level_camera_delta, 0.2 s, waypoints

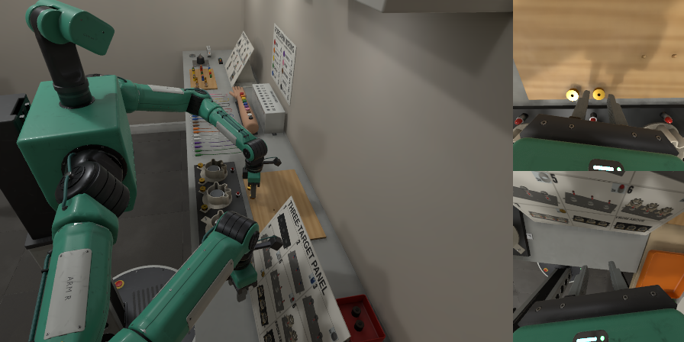R -24 702 418, 0 100 0, 48 0 -88, 38. L 16 867 951, -1 100 0, 0 0 -100, 34. Base. Camera 900, 2 62 78, 100 -3 0

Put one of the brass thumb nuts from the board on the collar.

R500500500 L499507500
